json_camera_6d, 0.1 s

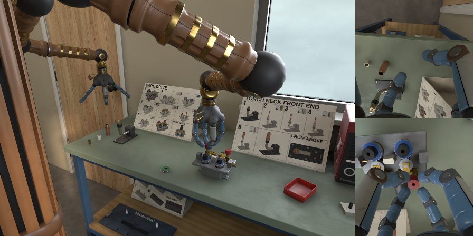R 136 112 1076, 2 94 35, -18 -34 92, 29, tips 0 -24 179, 24 0 179, 0 25 179, -24 0 179. L -453 -106 1538, 1 94 35, -33 -32 89, 50, tips 0 35 179, 146 0 157, 0 -35 179, -146 0 158. Base. Camera 606, -1 -94 -35
{"right": {"position": [0.136, 0.112, 1.076], "rotation": [-0.983, 0.082, -0.163, -0.181, -0.344, 0.921], "gripper": 0.029, "thumb": [0.000, -0.024, 0.179], "index": [0.024, 0.000, 0.179], "middle": [0.000, 0.025, 0.179], "ring": [-0.024, 0.000, 0.179]}, "left": {"position": [-0.453, -0.106, 1.538], "rotation": [-0.943, 0.128, -0.306, -0.332, -0.325, 0.886], "gripper": 0.050, "thumb": [0.000, 0.035, 0.179], "index": [0.146, 0.000, 0.157], "middle": [0.000, -0.035, 0.179], "ring": [-0.146, 0.000, 0.158]}, "base": [0.000, 0.000, 0.000]}

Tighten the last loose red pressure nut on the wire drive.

{"right": {"position": [0.136, 0.112, 1.076], "rotation": [-0.810, 0.214, -0.547, -0.587, -0.279, 0.760], "gripper": 0.029, "thumb": [0.000, -0.024, 0.178], "index": [0.024, 0.000, 0.179], "middle": [0.000, 0.024, 0.179], "ring": [-0.024, 0.000, 0.179]}, "left": {"position": [-0.453, -0.106, 1.538], "rotation": [-0.943, 0.128, -0.306, -0.332, -0.325, 0.886], "gripper": 0.050, "thumb": [0.000, 0.035, 0.179], "index": [0.145, 0.000, 0.157], "middle": [0.000, -0.036, 0.179], "ring": [-0.146, 0.000, 0.158]}, "base": [0.000, 0.000, 0.000]}
